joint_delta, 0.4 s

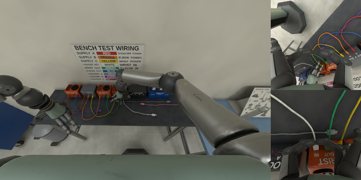R joints 77 -7 -100 59 -69 -14 63, 563 109 36, 16 6 -98, -5 100 5, 0, tips 0 -11 128, 23 99 131, 0 6 130, -23 93 138. L joints 112 93 -117 127 -78 3 -20, 352 400 162, 5 -18 -98, 82 57 -6, 16, tips 0 18 129, 23 -102 130, 0 -16 130, -23 -103 129. Torso joints 842. Base. Head 0 51. Camera 127 3 703, 63 0 -78, 0 -100 0

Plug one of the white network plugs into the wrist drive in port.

R498501501500509480518500t500508495i500497503m500486491r500503497 L499498499498501500500499t500501500i500499499m500500500r500500500 B500500500 E500499
